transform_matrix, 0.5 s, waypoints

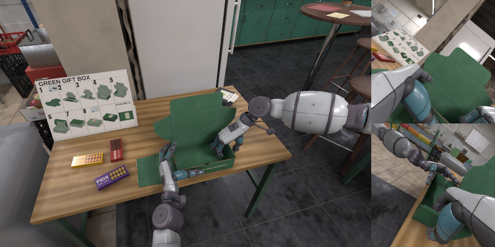R 717 -115 821, 0 -1 -100, 9 100 -1, 37, tips 21 29 153, 29 86 154, 6 87 154. L 725 77 855, 58 -81 -13, -80 -53 -28, 119, tips 19 34 143, 30 -128 154, 1 -139 149. Base. Camera 243 205 1505, 71 -20 -68, -28 -96 -1
right matrix: -0.996 0.090 0.001 0.717 0.090 0.996 -0.005 -0.115 -0.002 -0.005 -1.000 0.821; gripper: 0.037; thumb: 0.021 0.029 0.153; index: 0.029 0.086 0.154; middle: 0.006 0.087 0.154
left matrix: -0.159 -0.801 0.578 0.725 -0.263 -0.530 -0.806 0.077 0.952 -0.280 -0.126 0.855; gripper: 0.119; thumb: 0.019 0.034 0.143; index: 0.030 -0.128 0.154; middle: 0.001 -0.139 0.149
base: 0.000 0.000 0.000

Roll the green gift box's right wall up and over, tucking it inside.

right matrix: -0.996 0.089 0.000 0.718 0.089 0.996 -0.006 -0.115 -0.001 -0.006 -1.000 0.820; index: 0.030 0.087 0.154; middle: 0.006 0.086 0.154
left matrix: -0.143 -0.805 0.576 0.726 -0.249 -0.534 -0.808 0.077 0.958 -0.259 -0.124 0.851; thumb: 0.022 0.038 0.140; index: 0.030 -0.130 0.154; middle: 0.009 -0.121 0.158
